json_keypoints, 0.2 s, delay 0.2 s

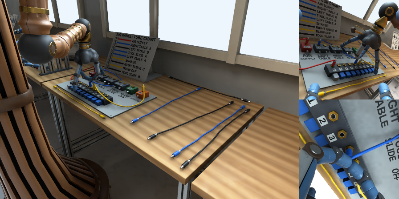R 307 14 87, 0 0 -100, 39 -92 0, 0, tips 0 -7 163, 127 0 172, 0 8 163, -122 0 174. L 122 297 244, 84 -55 2, -19 -26 95, 195, tips 0 110 179, 110 0 179, 0 -109 179, -109 0 179. Camera -220 -1006 505, 63 64 -44, 72 -70 0
{"right": {"points": [307.4, 13.2, 207.4, 303.5, 22.9, 87.4, 311.4, 4.5, 87.4], "thumb": [0.0, -7.3, 162.8], "index": [126.9, 0.2, 171.9], "middle": [0.0, 7.9, 162.9], "ring": [-122.2, 0.1, 174.0]}, "left": {"points": [21.4, 363.0, 242.2, 101.4, 269.2, 346.1, 142.2, 325.7, 142.3], "thumb": [0.0, 109.8, 178.6], "index": [110.1, 0.0, 178.6], "middle": [0.0, -109.4, 179.4], "ring": [-109.3, 0.0, 179.3]}}

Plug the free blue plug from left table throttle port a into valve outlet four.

{"right": {"points": [306.9, 13.2, 199.5, 303.0, 22.9, 79.6, 310.9, 4.5, 79.5], "thumb": [0.0, -3.9, 160.4], "index": [123.1, 0.2, 173.3], "middle": [0.0, 2.1, 159.0], "ring": [-121.3, 0.1, 174.5]}, "left": {"points": [21.2, 363.0, 242.4, 101.4, 269.1, 346.1, 142.0, 325.6, 142.3], "thumb": [0.0, 110.3, 178.7], "index": [110.2, 0.0, 178.5], "middle": [0.0, -109.8, 179.2], "ring": [-109.9, 0.0, 179.5]}}
